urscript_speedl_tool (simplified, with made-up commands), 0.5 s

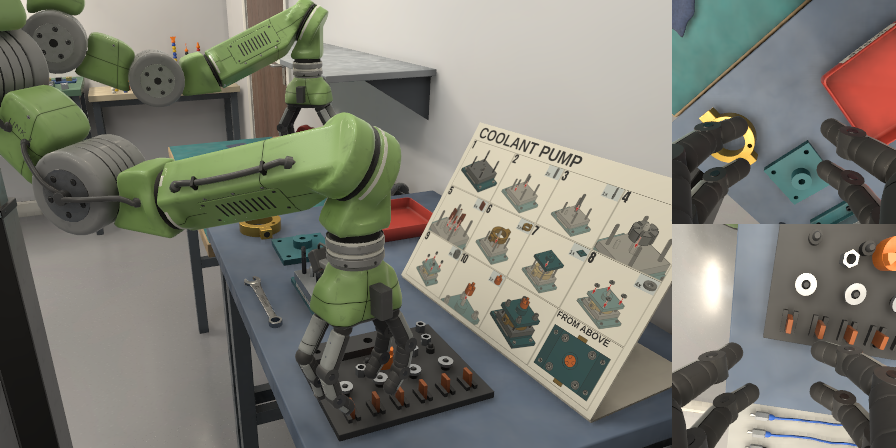R 21 405 522, 3 100 -5, 84 0 54, 51, tips 18 -39 147, 18 29 147, -18 29 147, -18 -29 147. L -58 311 1188, 0 100 0, 95 0 -32, 55, tips 19 35 146, 18 -36 146, -18 -35 147, -18 35 146. Base. Camera 481, 0 38 93, 100 1 0

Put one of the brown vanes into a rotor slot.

right: speedl(in_tool([0.010, 0.002, 0.046, 0.03, -0.02, 0.36]), a=5)
right: rq_move(220)
right: set_thumb([0.000, 0.032, -0.006])
right: set_index([0.000, -0.032, -0.010])
right: set_middle([0.000, -0.032, -0.010])
right: set_ring([0.000, 0.032, -0.010])
left: speedl(in_tool([0.000, 0.000, 0.000, 0.00, 0.00, 0.00]), a=5)
left: rq_move(144)
left: set_thumb([0.000, 0.000, 0.000])
left: set_index([0.000, 0.000, 0.000])
left: set_middle([0.000, 0.000, 0.000])
left: set_ring([0.000, 0.000, 0.000])
set_base([0.000, 0.000, 0.000])
